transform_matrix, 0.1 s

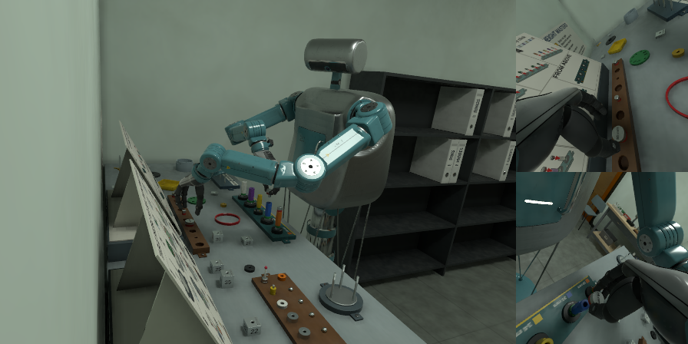R 303 79 138, 0 0 -100, -26 97 0, 18, tips 15 29 124, 24 62 126, 6 61 125. L 584 65 81, 0 0 -100, -50 87 0, 53, tips 15 -13 125, 24 -81 125, 6 -81 125. Base. Camera 837 1117 514, -40 -88 -26, -91 39 10
right matrix: -0.966 -0.257 -0.001 0.303 -0.257 0.966 -0.001 0.079 0.002 -0.001 -1.000 0.138; gripper: 0.018; thumb: 0.015 0.029 0.124; index: 0.024 0.062 0.126; middle: 0.006 0.061 0.125
left matrix: -0.867 -0.499 -0.003 0.584 -0.499 0.867 -0.002 0.065 0.003 0.000 -1.000 0.081; gripper: 0.053; thumb: 0.015 -0.013 0.125; index: 0.024 -0.081 0.125; middle: 0.006 -0.081 0.125
base: 0.000 0.000 0.000

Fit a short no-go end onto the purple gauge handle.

right matrix: -0.967 -0.257 -0.002 0.303 -0.257 0.967 -0.001 0.079 0.002 -0.001 -1.000 0.135; gripper: 0.003; thumb: 0.018 0.047 0.119; index: 0.022 0.051 0.123; middle: 0.006 0.054 0.122
left matrix: -0.867 -0.499 -0.003 0.584 -0.499 0.867 -0.002 0.065 0.003 0.000 -1.000 0.077; gripper: 0.050; thumb: 0.015 -0.016 0.125; index: 0.024 -0.078 0.125; middle: 0.006 -0.079 0.125
